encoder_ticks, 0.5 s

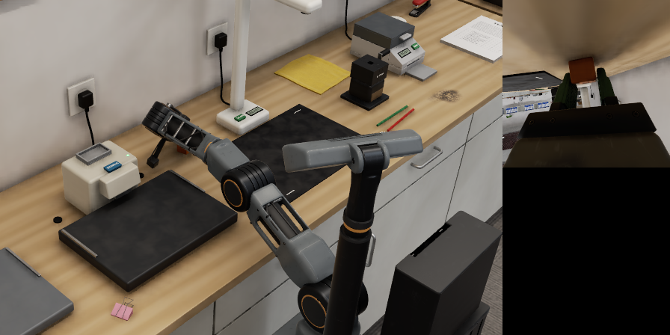R joints 7 59 37 -43 70 79, 716 -202 34, 19 -67 -72, 97 25 2, 35. Torso joints 325. Camera -565 1057 1245, 52 -62 -58, -74 -67 6
2128,2722,2467,1557,2845,2952,35,325

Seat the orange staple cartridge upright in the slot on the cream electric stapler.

2140,2699,2454,1596,2823,2839,86,325
